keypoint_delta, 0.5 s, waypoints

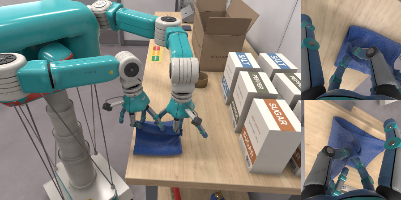R -32 489 515, 15 99 -6, 39 0 92, 3, tips 0 -9 120, 76 0 122, 0 7 119, -76 0 122. L 91 486 491, 1 100 1, -39 1 -92, 2, tips 0 11 122, 85 0 118, 0 -5 120, -75 0 122. Camera 1482, 0 60 80, 100 0 0

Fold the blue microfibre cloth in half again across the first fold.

R489542547525495494522495486t500522483i500500500m500471473r500500500 L502539542499500504496501496t500471476i500500500m500534466r499500500
